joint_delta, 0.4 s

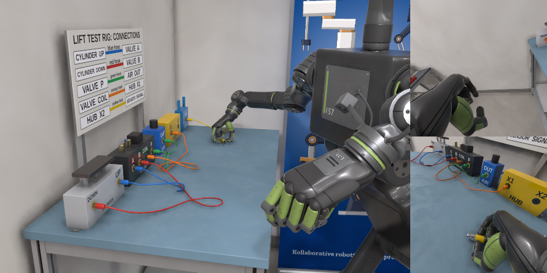R joints -40 54 59 54 105 -85 -56, 161 -659 -4, 2 42 -91, 100 -4 0, 3, tips 18 33 106, 19 59 107, 6 43 73, -10 40 65, -22 39 59. L joints 59 93 -55 124 76 -50 42, 434 344 201, 14 -21 -97, -99 0 -14, 12, tips 17 -28 106, 17 -66 108, 7 -44 74, -10 -40 66, -21 -39 60. Torso joints 448. Base. Camera 705 769 487, -29 -91 -29, -95 31 0

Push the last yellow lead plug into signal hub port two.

R471501539533501484532497t500502499i500497500m500500495r500500496l501500496 L500500500500500500500501t500501500i500500500m500500499r500500500l501500500 B500500500
